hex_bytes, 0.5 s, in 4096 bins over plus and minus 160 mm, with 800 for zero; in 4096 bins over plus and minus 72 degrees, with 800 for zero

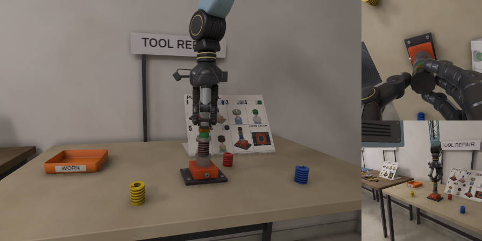R 79 106 594, 1 100 0, 12 0 99, 39, tips 0 -30 176, 30 11 174, 0 33 179, -30 11 173. Camera 1124, 0 18 98, 100 -1 0

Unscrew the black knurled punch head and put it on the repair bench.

8028027F78097FF194D698008447E68008468258007BE7E680083C82A
